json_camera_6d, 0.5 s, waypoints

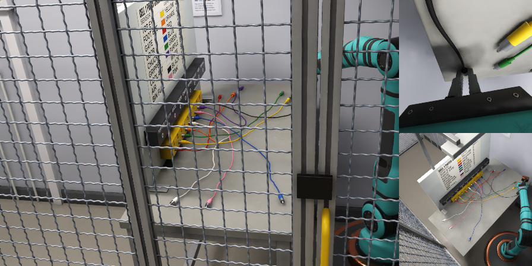R 458 -200 2183, -1 35 94, -99 14 -6, 13. Camera 901, -9 -88 -47
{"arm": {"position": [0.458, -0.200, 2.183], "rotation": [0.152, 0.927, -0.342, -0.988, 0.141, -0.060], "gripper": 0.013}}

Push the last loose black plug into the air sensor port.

{"arm": {"position": [0.449, -0.218, 2.169], "rotation": [0.172, 0.924, -0.343, -0.985, 0.153, -0.083], "gripper": 0.000}}
